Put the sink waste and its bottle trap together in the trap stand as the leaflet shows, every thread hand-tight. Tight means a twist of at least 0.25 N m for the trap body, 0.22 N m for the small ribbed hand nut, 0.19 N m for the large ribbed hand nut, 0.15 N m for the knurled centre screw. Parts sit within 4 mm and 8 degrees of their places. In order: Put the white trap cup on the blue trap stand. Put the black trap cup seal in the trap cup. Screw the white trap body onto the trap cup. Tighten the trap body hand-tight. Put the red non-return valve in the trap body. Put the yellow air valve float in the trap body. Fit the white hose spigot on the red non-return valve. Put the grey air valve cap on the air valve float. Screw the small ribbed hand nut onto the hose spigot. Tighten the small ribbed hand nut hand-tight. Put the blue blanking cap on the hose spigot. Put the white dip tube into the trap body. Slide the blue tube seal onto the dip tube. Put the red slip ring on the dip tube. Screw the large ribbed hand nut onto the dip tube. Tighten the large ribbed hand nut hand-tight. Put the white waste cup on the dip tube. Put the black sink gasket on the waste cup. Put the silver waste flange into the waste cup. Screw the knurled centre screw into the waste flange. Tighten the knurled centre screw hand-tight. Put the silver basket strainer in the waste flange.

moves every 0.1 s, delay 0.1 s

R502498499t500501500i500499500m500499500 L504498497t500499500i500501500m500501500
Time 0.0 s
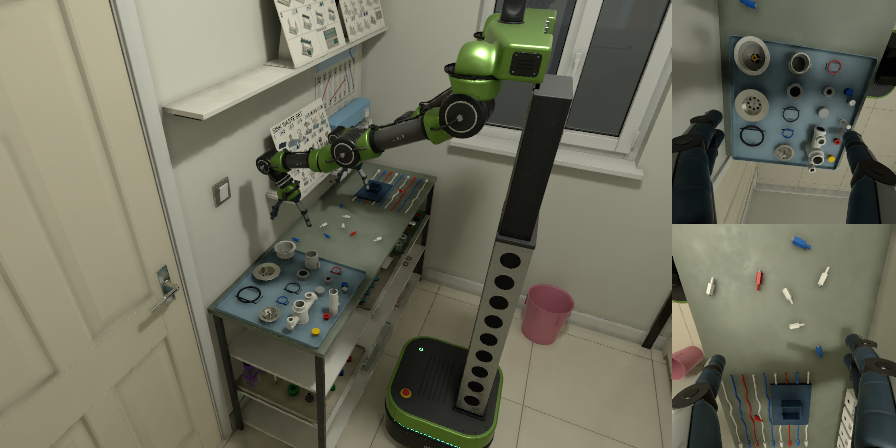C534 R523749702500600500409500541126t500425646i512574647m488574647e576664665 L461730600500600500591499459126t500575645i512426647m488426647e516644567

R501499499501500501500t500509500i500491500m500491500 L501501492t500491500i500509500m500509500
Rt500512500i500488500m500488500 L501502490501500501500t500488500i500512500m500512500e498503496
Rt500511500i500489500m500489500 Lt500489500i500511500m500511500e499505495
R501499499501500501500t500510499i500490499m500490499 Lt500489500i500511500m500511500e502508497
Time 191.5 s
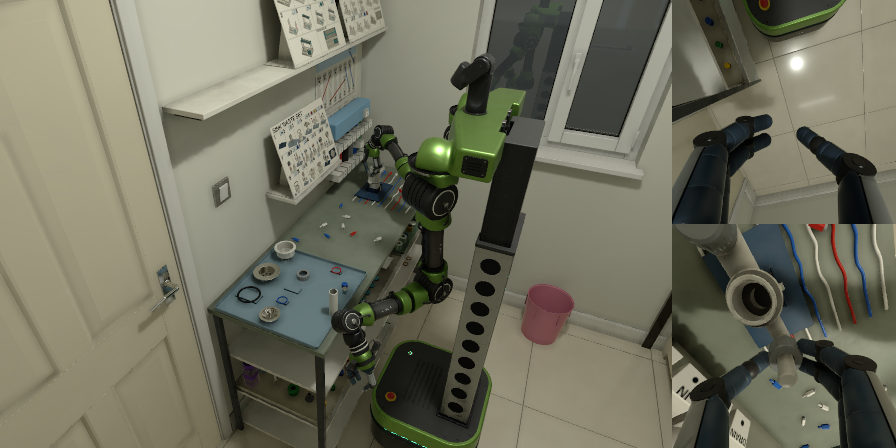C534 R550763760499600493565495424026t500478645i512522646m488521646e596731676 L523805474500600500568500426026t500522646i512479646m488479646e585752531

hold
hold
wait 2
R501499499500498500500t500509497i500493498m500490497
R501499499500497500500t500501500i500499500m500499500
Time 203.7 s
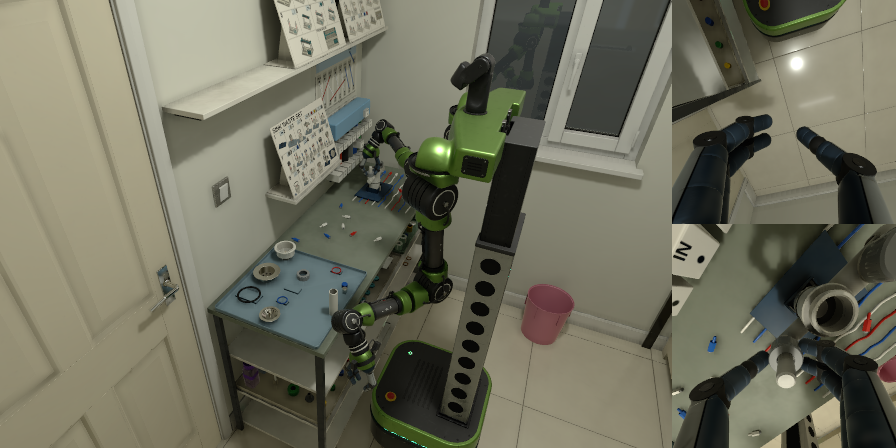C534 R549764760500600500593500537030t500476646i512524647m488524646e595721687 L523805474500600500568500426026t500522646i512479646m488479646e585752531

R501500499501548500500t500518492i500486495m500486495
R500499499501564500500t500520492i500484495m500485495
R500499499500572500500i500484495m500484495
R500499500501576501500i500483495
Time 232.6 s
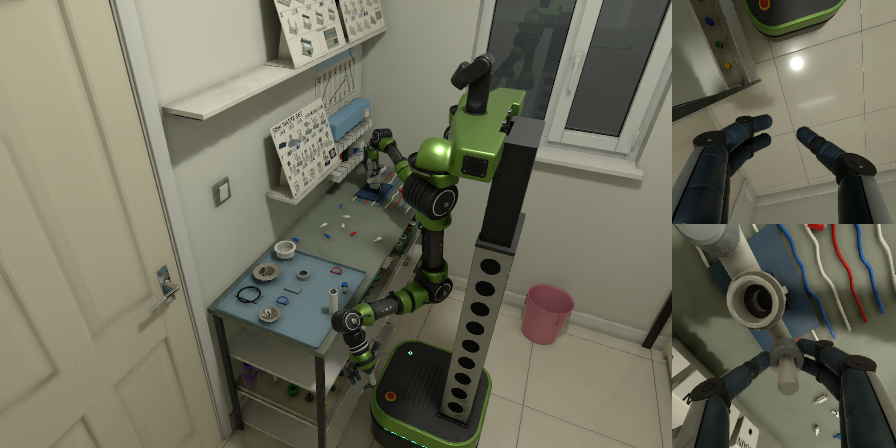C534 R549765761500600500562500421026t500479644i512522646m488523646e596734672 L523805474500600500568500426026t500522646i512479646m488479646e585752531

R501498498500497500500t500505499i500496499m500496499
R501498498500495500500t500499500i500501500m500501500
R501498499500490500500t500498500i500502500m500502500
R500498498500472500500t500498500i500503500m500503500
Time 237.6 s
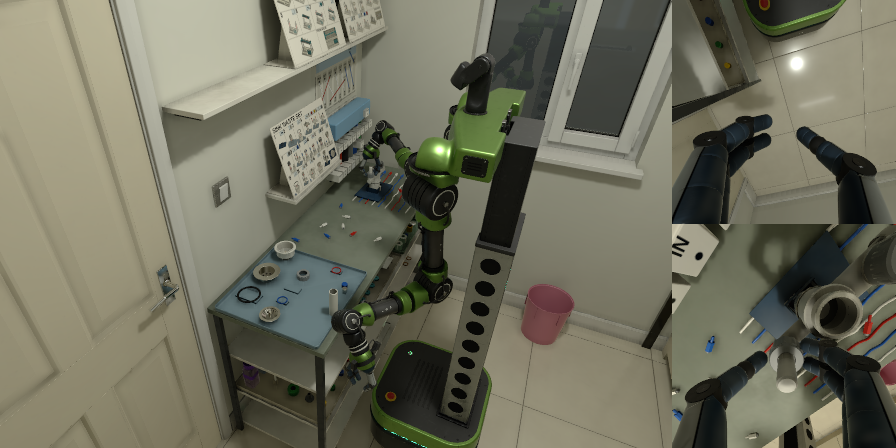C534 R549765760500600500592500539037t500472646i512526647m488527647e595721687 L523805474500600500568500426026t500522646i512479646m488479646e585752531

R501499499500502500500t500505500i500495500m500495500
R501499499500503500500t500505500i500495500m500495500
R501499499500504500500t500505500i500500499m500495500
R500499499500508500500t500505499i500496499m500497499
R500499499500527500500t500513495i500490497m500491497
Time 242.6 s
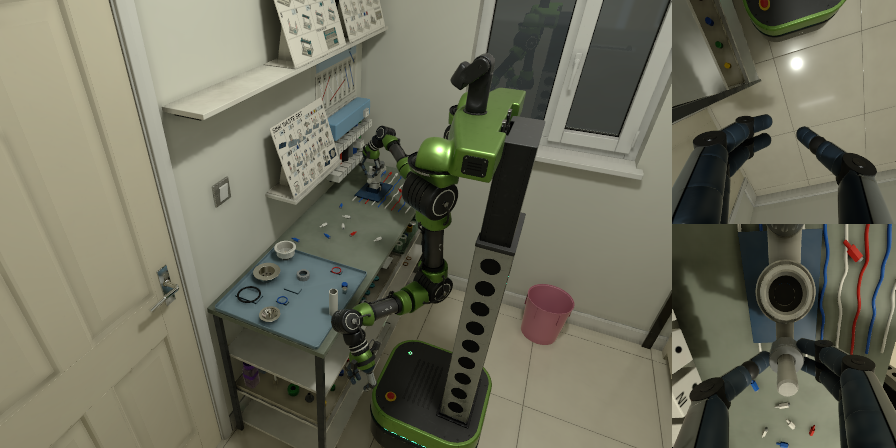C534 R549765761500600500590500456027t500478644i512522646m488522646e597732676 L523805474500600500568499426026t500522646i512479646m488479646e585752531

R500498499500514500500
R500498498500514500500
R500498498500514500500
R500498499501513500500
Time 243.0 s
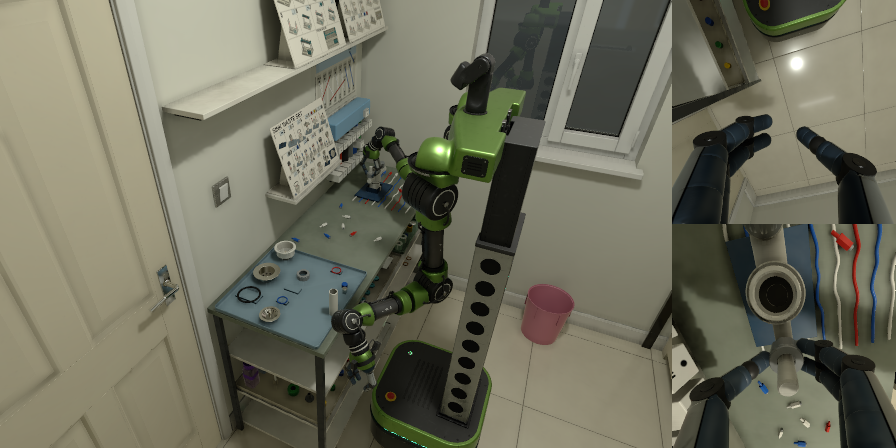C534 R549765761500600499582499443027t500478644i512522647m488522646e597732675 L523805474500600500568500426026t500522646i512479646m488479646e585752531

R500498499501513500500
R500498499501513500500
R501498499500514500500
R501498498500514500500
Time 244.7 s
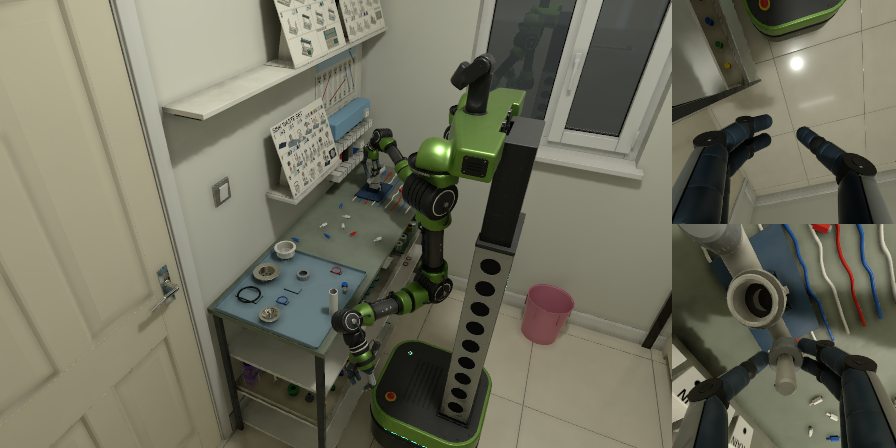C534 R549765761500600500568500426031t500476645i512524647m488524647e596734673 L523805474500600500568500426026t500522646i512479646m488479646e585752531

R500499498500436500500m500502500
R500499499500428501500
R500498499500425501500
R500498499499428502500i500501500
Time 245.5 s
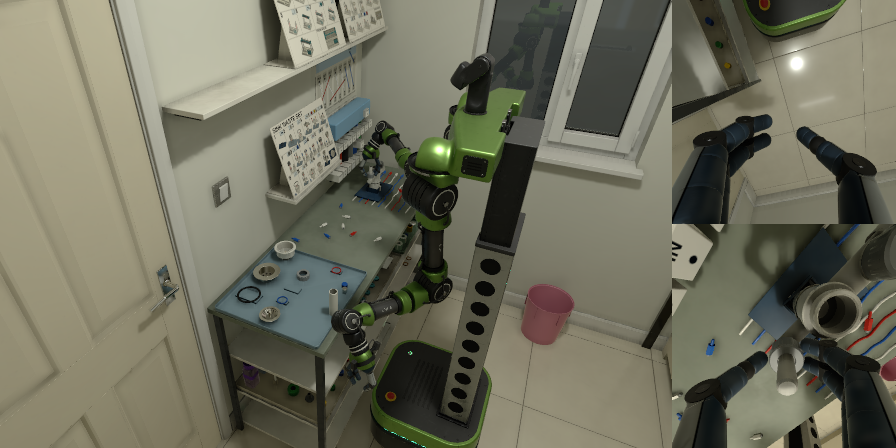C534 R549765760500600500593500537036t500473645i512526647m488526647e595722686 L523805474500600500568500426026t500522646i512479646m488479646e585752531

hold
hold
R501499499500502500500t500504500i500495500m500496500
R500499499500503500500t500506500m500495500
R501499499500504500500i500495500m500495500
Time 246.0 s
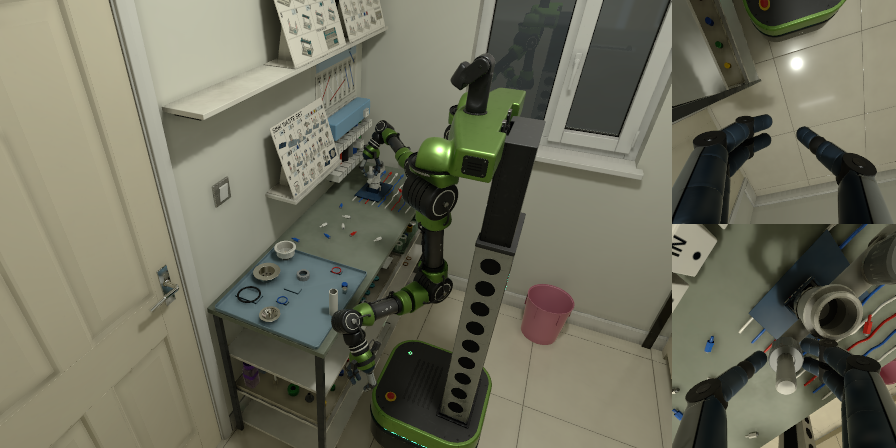C534 R549765760500600500592500539036t500473646i512526647m488526647e595721687 L523805474500600500568500426026t500522646i512479646m488479646e585752531

R500499499500505500500i500498500m500499500
R500499499500508500500t500508497i500494498m500494498
R500499499501510500500t500516494i500488496m500488496
R501499499501512500500t500520491i500484494m500483494
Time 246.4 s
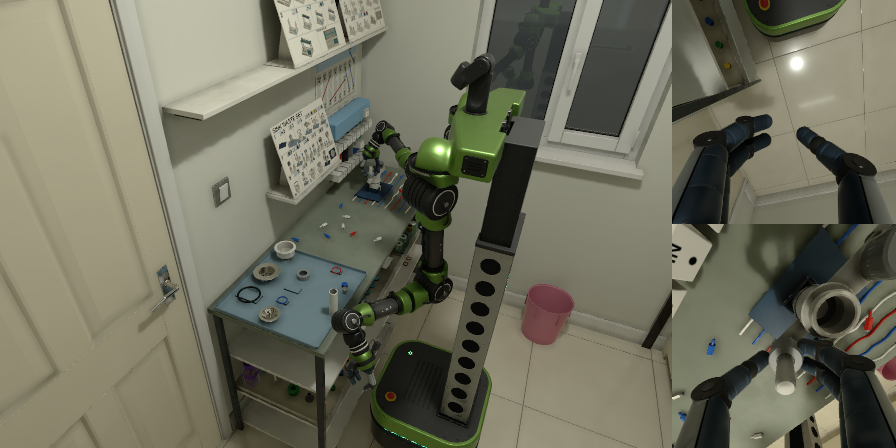C534 R549765760500600500594500534029t500477646i512522647m488523647e595722686 L523805474500600500568500426026t500522646i512479646m488479646e585752531

R501498498501513500500i500484494
R501498499500514500500t500519492i500482494m500482494
R500499498500514500500
R500498499500514500500
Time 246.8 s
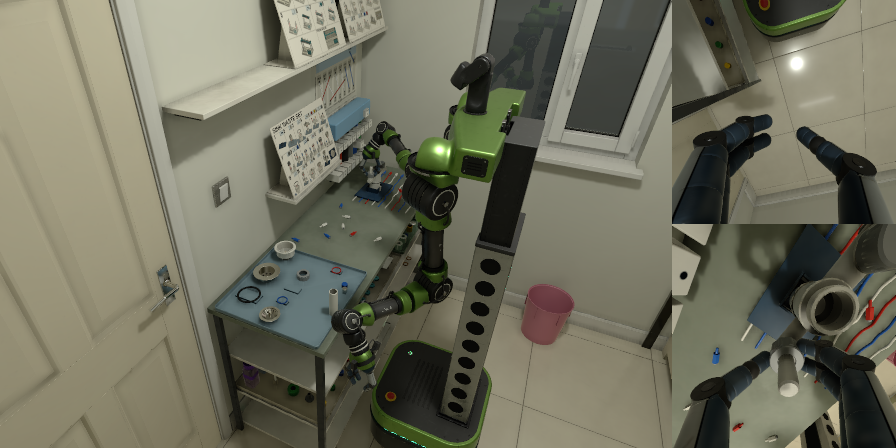C534 R549765760500600500597500523026t500479644i512522646m488523646e596724684 L523805474500600500568499426026t500522646i512479646m488479646e585752531

R500498499500513500500
R500498499500513500500
R500499498500513500500
R500498498501514500500
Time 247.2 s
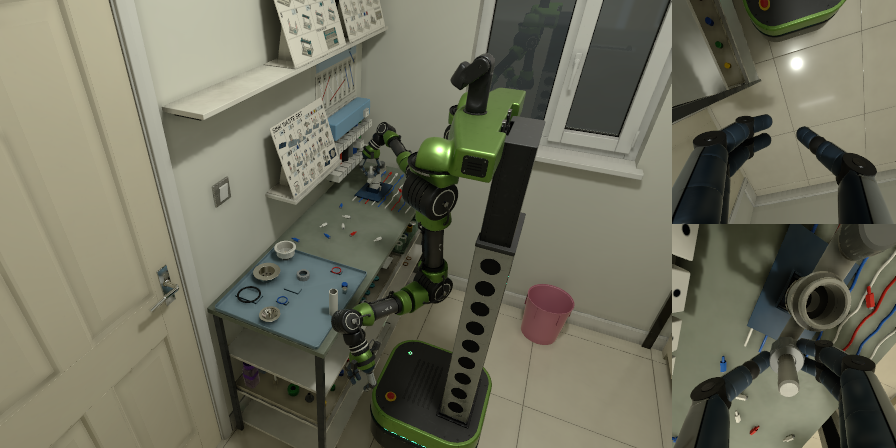C534 R549765761501600500600499508026t500479644i512522646m488523646e597726683 L523805474500600500568499426026t500522646i512479646m488479646e585752531

R500498499501514500500
R500498499500514500500
R500498498500513501500
R500498498500513500500
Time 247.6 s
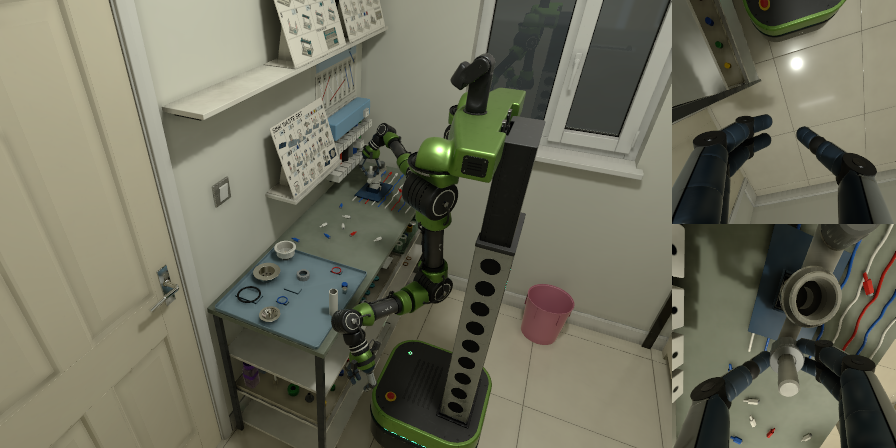C534 R549765761501600500600499493026t500479644i512522646m488523646e597728680 L523805474500600500568500426026t500522646i512479646m488479646e585752531

R500498498501514500500
R500498499500514500500
R500498498500514500500
R500498498500514500500
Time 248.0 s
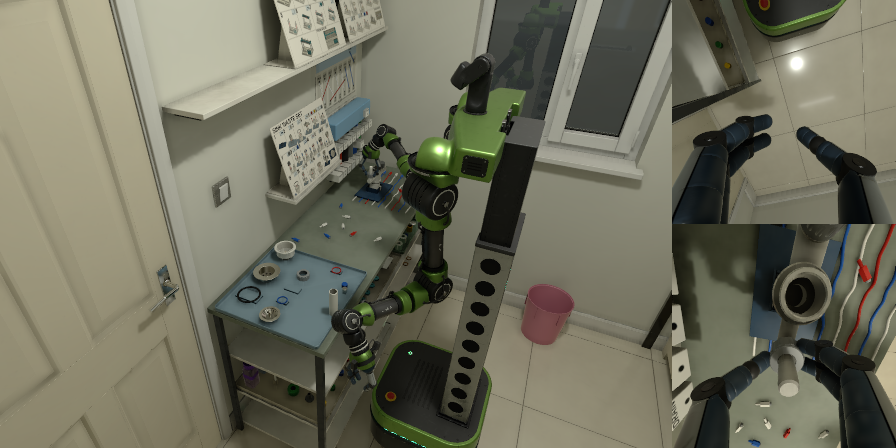C534 R549765761500600500597499477026t500479644i512522646m488523646e597730678 L523805474500600500568499426026t500522646i512479646m488479646e585752531

R500498498501514500500
R501498499501514500500
R501498499500513500500
R501498499500511500500
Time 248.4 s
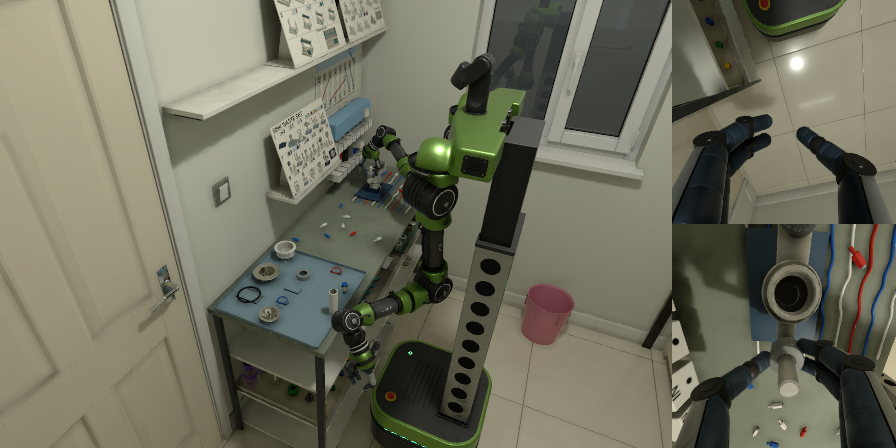C534 R549765761500600500593500463026t500479644i512522646m488523646e597731677 L523805474500600500568499426026t500522646i512479646m488479646e585752531

R500498499500508500500
R500498498500506500500
R500498498500505500500
R500499499500500500500
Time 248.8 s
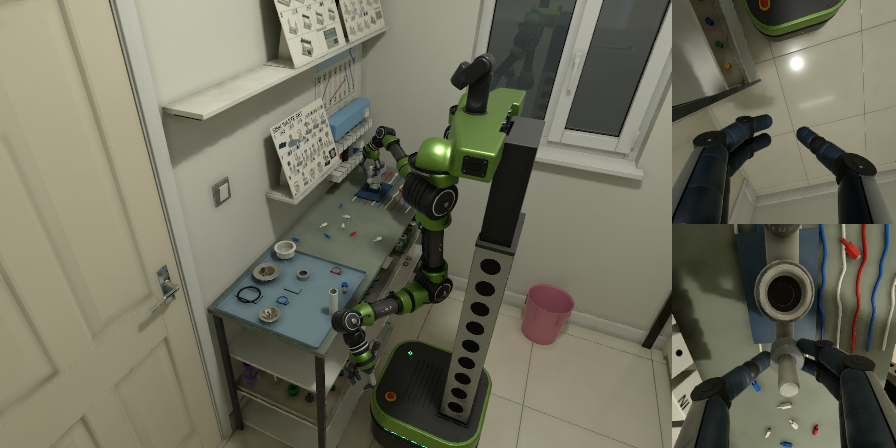C534 R549765761500600500589499454026t500479644i512522646m488523646e597732676 L523805474500600500568500426026t500522646i512479646m488479646e585752531

hold
hold
hold
hold
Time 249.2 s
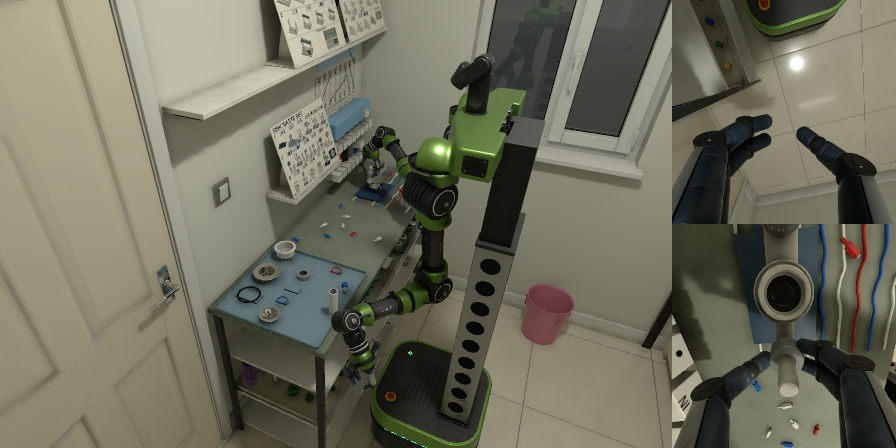C534 R549766761500600499589499454026t500479644i512522646m488523646e597731676 L523805474500600500568500426026t500522646i512479646m488479646e585752531

R501498499500510500500
R501498499500518500500
R501498498500518500500
hold
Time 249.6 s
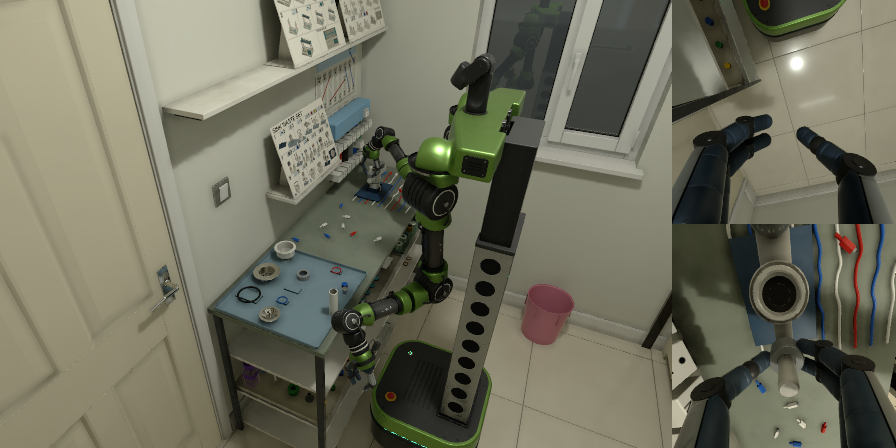C534 R549765761501600499584499445026t500479644i512521646m488523646e597732675 L523805474500600500568500426026t500522646i512479646m488479646e585752531

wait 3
Rt500518494
Rt500514496i500487496m500486496
Rt500505499i500495499m500495499
Rt500499500i500501500m500501500
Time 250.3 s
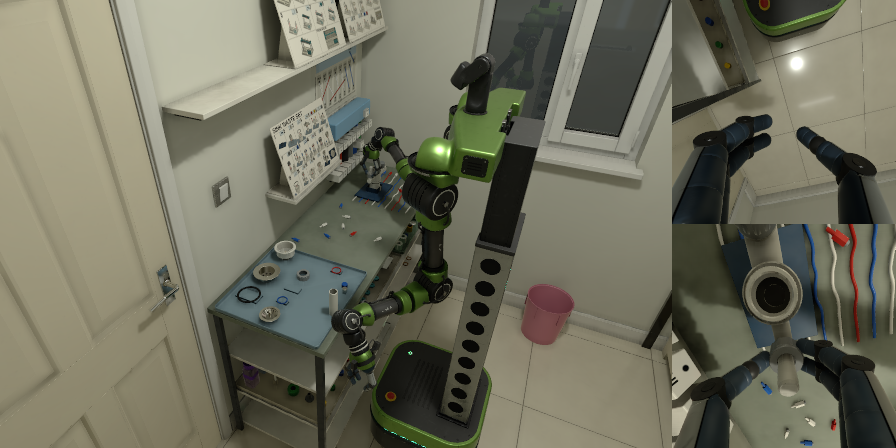C534 R549765761500600499580499440026t500479645i512521646m488522646e596733674 L523805474500600500568500426026t500522646i512479646m488479646e585752531

Rt500498500i500502500m500502500
Rt500497500i500503500m500503500
Ri500503500m500503500
Rt500498500i500503500
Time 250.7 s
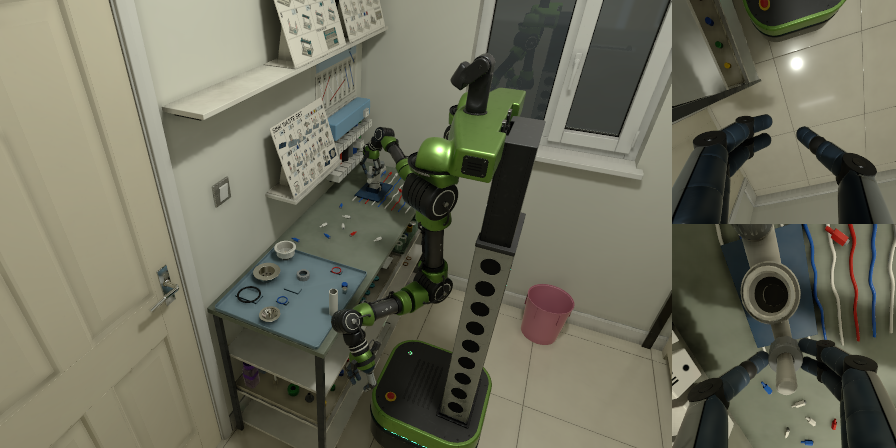C534 R549765761500600499580499440032t500475645i512524647m488525647e596733674 L523805474500600500568500426026t500522646i512479646m488479646e585752531

Rt500499500
Rt500498500i500502500
Rt500498500
R501498499m500501500
R501490499
R501478499501500500500t500499500
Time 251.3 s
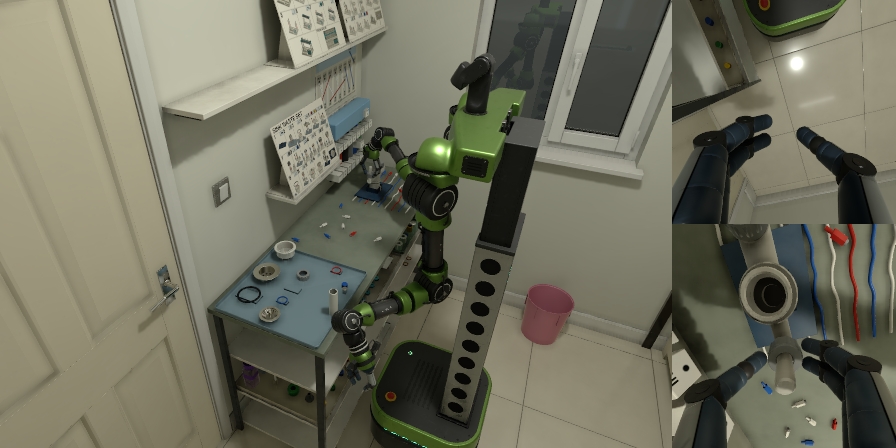C534 R549765761500600499580499440038t500472645i512527647m488527647e596733674 L523805474500600500568500426026t500522646i512479646m488479646e585752531

R500463499
R500453499
R500452499
R501459499
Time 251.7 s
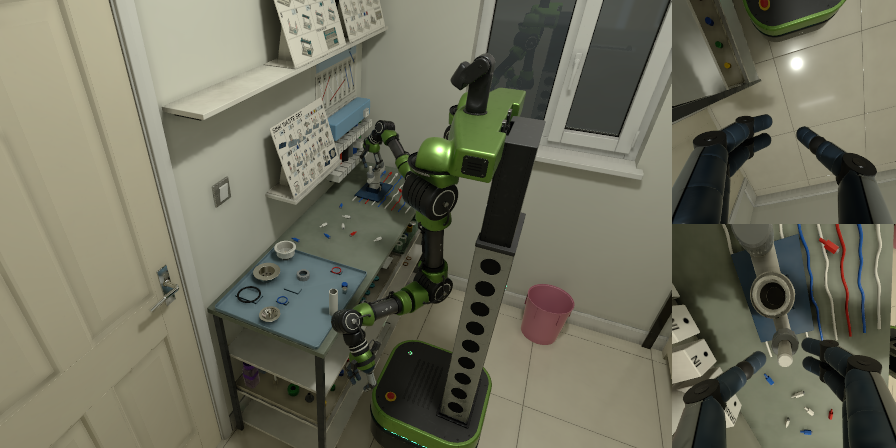C534 R549754761500600500580500440039t500472645i512527647m488528647e596731676 L523805474500600500568500426026t500522646i512479646m488479646e585752531

R501472499
hold
hold
hold
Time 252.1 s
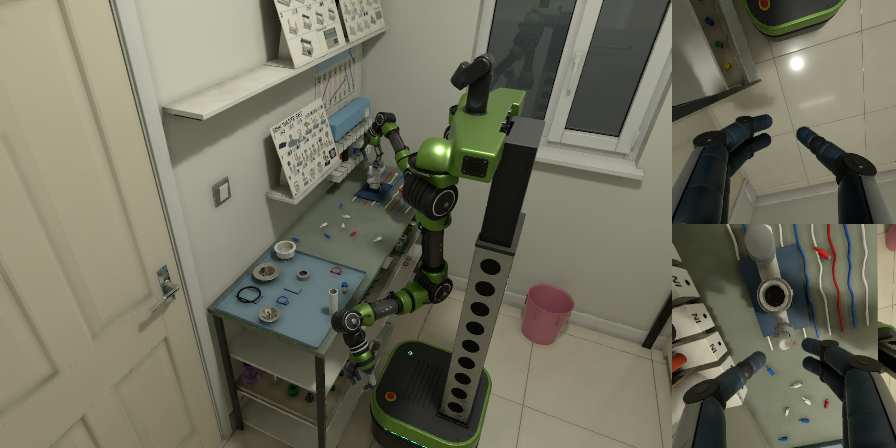C534 R549746761501600500580500440039t500472645i512527647m488528647e594728679 L523805474500600500568500426026t500522646i512479646m488479646e585752531

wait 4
R500499499
hold
hold
R498502489501499501500t500501500i500498500m500498500
R496504477501498501500t500508498i500493498m500493498
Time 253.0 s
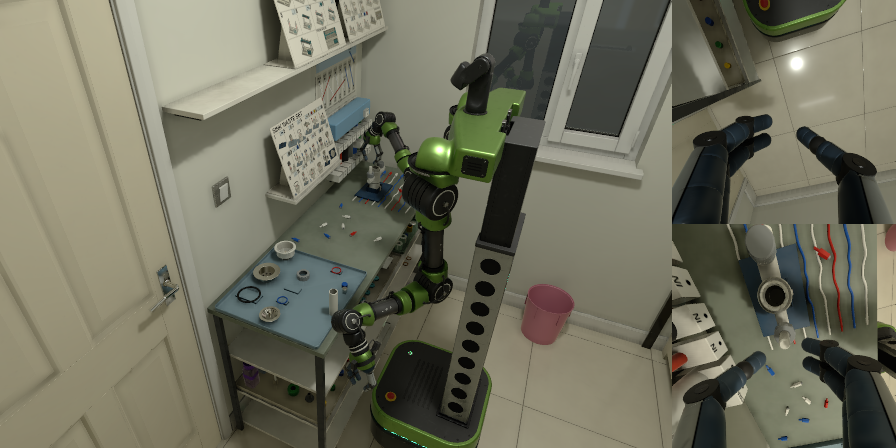C534 R549746761501600500580500440039t500472645i512527647m488528647e594728679 L523805474500600500568500426026t500522646i512479646m488479646e585752531

R492509455500496500500t500502500i500498500m500498500
R488513435500493500500t500509498i500492498m500492498
R485516420500491500500t500499501i500501501m500500501
R483517413500489500500t500504499i500496499m500497499
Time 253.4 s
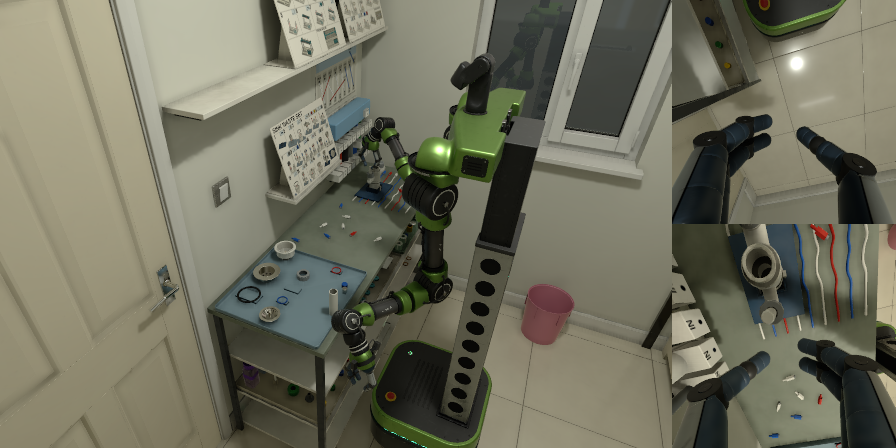C534 R546749747500600501583500444027t500478644i512522646m488522646e595734672 L523805474500600500568499426026t500522646i512479646m488479646e585752531

R483518410499488500500t500496502i500503501m500503501
R483519409499487500500t500497501
R483519409499486500500
R483519409499484500500
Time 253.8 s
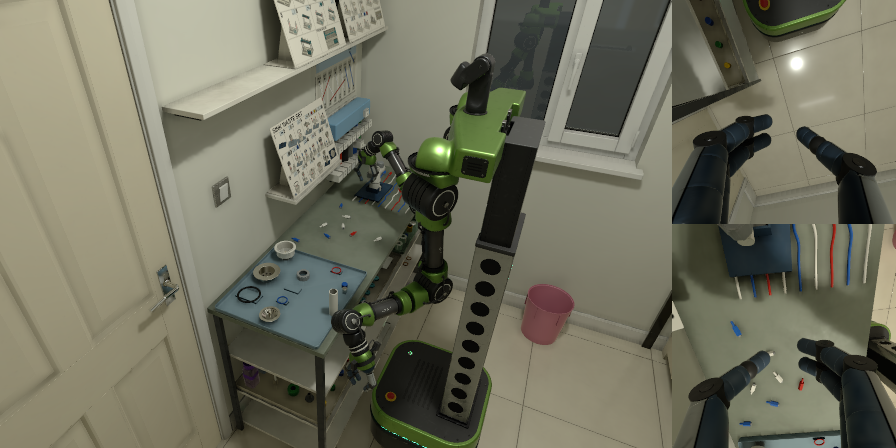C534 R540755719500600501589501455031t500476645i512523646m488523646e598744654 L523805474500600500568499426026t500522646i512479646m488479646e585752531

R483519409499483500500
R483519409499482500500
R483519409499481500500
R483519409499479500500
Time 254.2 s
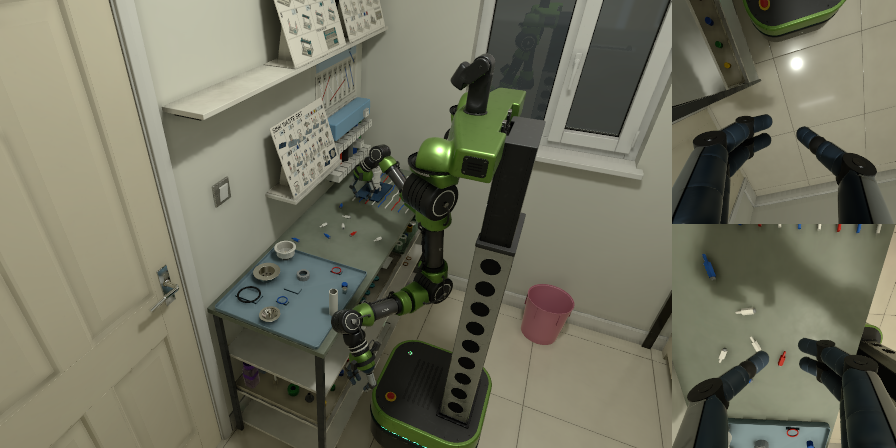C534 R534761691500600501596500472032t500475645i512524647m488524646e604750637 L523805474500600500568499426026t500522646i512479646m488479646e585752531

R483519409499478500500
R483519409499477500500
R483519409499476500500
R482519409499476501500
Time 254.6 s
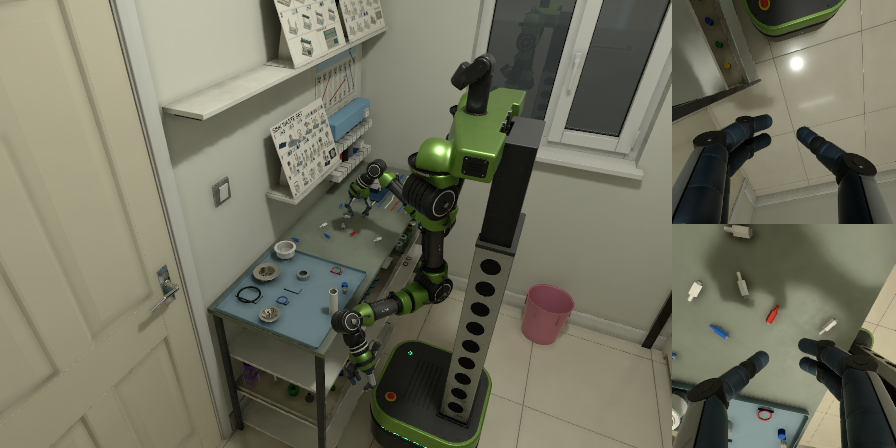C534 R528767663500600501600500495032t500475645i512524647m488524646e611753626 L523805474500600500568500426026t500522646i512479646m488479646e585752531

R482520409499475501500
R483520409499475501500
R483520409499475500500
R483519409499476500500
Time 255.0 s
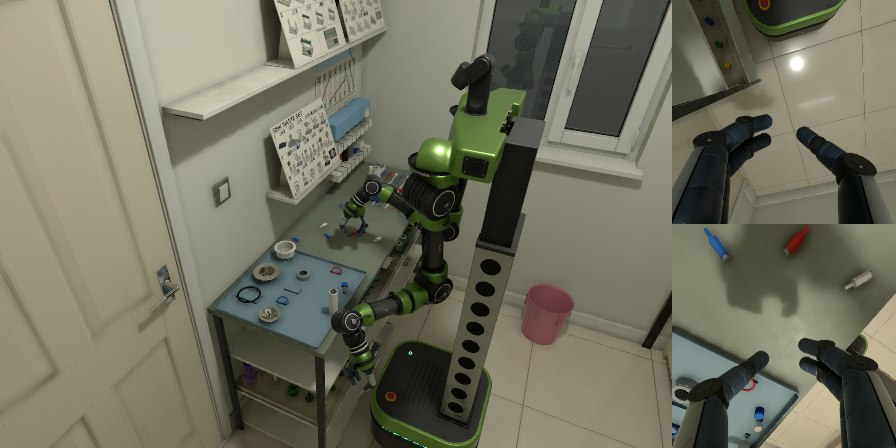C534 R522773634500600501598500522032t500475645i512524647m488524646e616753621 L523805474500600500568499426026t500522646i512479646m488479646e585752531

R482519409499476500500
R482519409498477501500
R482519410498478501500
R484518414498480501500
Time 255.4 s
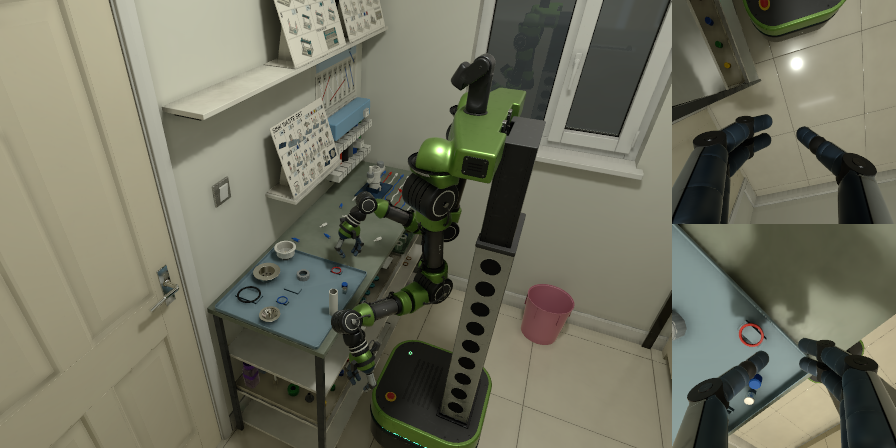C534 R516779606500600501589500546032t500475645i512524647m488524646e614753620 L523805474500600500568500426026t500522646i512479646m488479646e585752531

R487515429499484500500
R490511446499488500500
R494506467
hold
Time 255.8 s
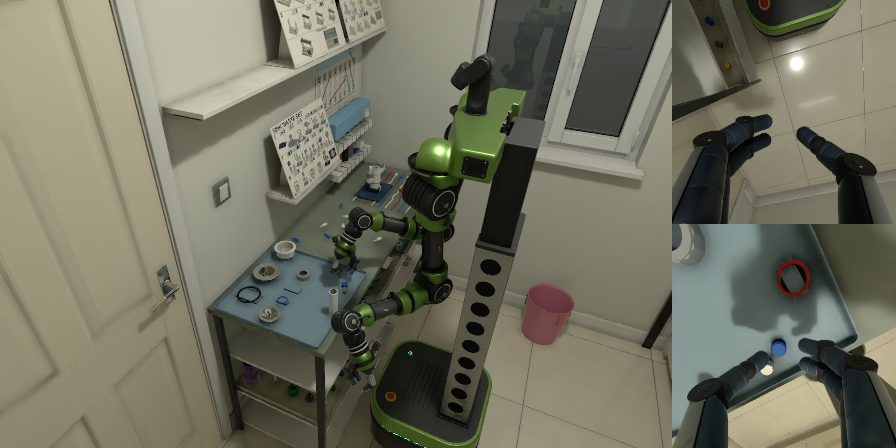C534 R512784586500600501581500559032t500475645i512524647m488524646e607752617 L523805474500600500568500426026t500522646i512479646m488479646e585752531

R500501494
hold
hold
hold
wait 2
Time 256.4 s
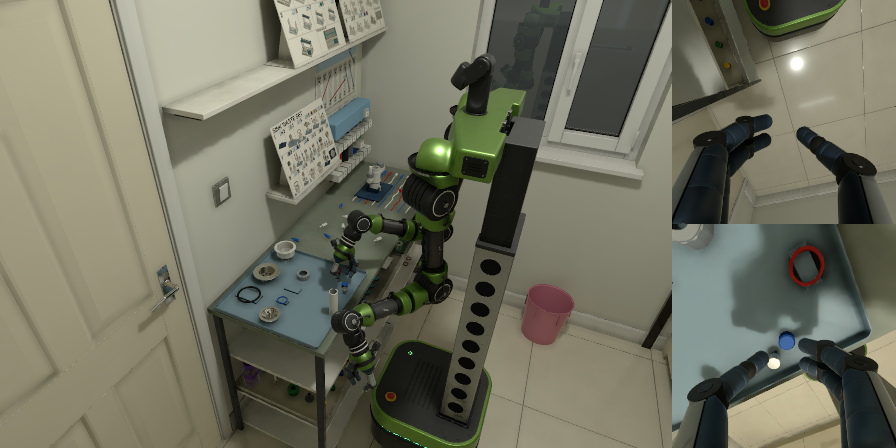C534 R511785582500600500579500561032t500475645i512524647m488524646e605752616 L523805474500600500568500426026t500522646i512479646m488479646e585752531

R501500501
R501500502
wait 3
R502506499502500499500
R502512499503499497500
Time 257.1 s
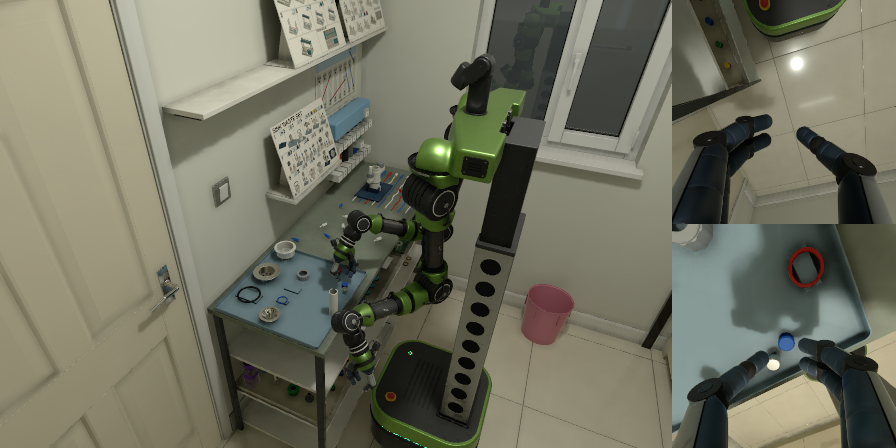C534 R511785582500600500579500561032t500475645i512524647m488524646e605752616 L523805474500600500568500426026t500522646i512479646m488479646e585752531

R502520499503499497500
R501524499
R501524500501500499500
R502522500
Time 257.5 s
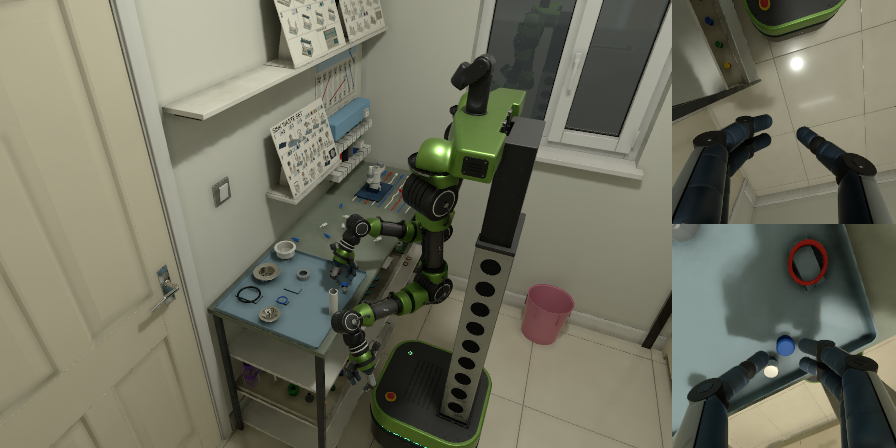C534 R512790582503600502578496562032t500475645i512524647m488524646e605752616 L523805474500600500568500426026t500522646i512479646m488479646e585752531

R502515501
hold
R501503500
hold
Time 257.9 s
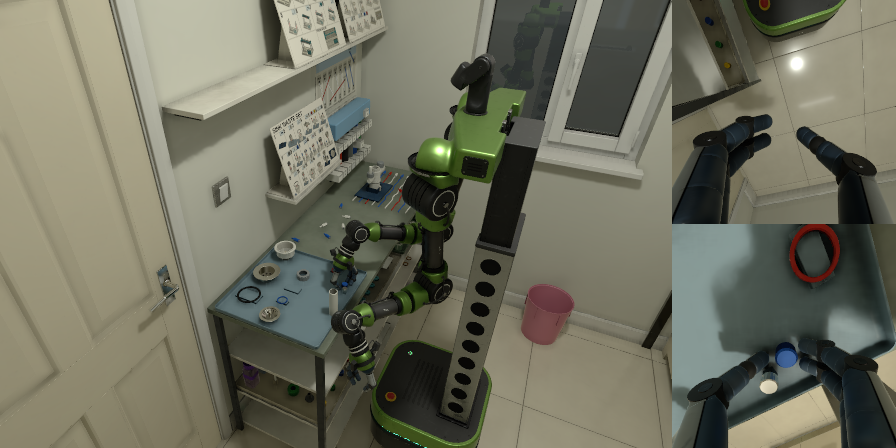C534 R512796582503600503578496562032t500475645i512524647m488524646e606752616 L523805474500600500568500426026t500522646i512479646m488479646e585752531

hold
Rt500504500i500496500m500496500
Ri500495500m500495500
Rt500504500i500495500
Rt500505500i500495500m500495500
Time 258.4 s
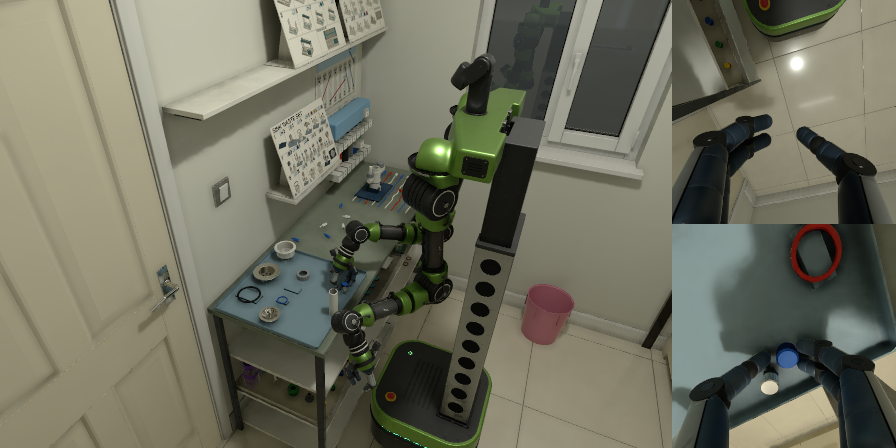C534 R512796582503600503578496562026t500477645i512521647m488521647e606752616 L523805474500600500568500426026t500522646i512479646m488479646e585752531

Ri500495500m500495500
Rt500505500i500495500m500495500
Rt500505500i500495500m500495500
Rt500501500i500495500m500495500
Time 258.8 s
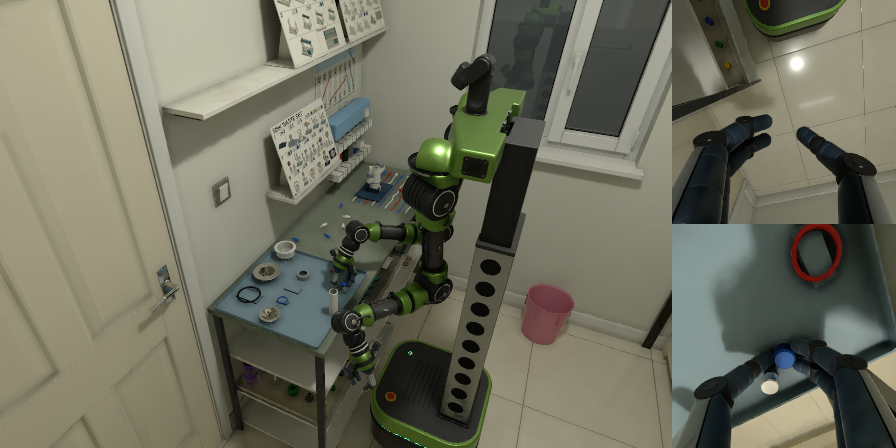C534 R512796582503600503578496562019t500480646i512516647m488516647e606752616 L523805474500600500568500426026t500522646i512479646m488479646e585752531

Rt500504499i500498499m500498499
Rt500509496i500494497m500494497
Rt500515494i500491496m500491496
Rt500516494i500490496m500490496
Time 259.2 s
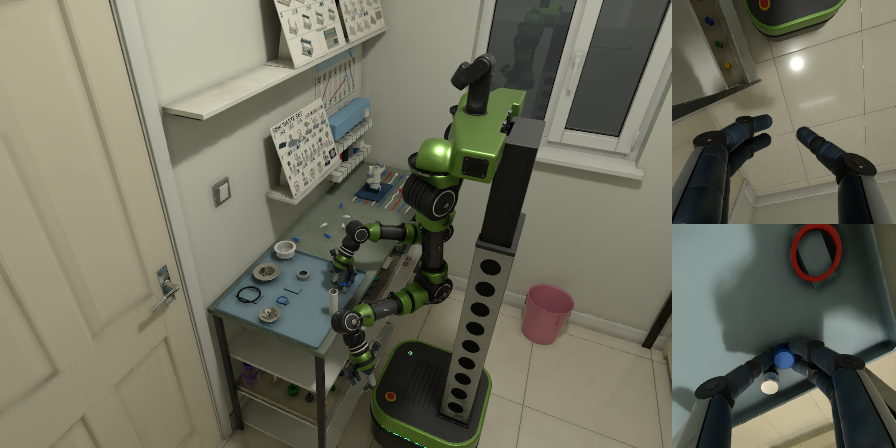C534 R512796582503600503578496562016t500481645i512514646m488514646e606752616 L523805474500600500568500426026t500522646i512479646m488479646e585752531

Rm500489496
Ri500490496
Rt500513495
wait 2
R501490501
R502480506500501500500
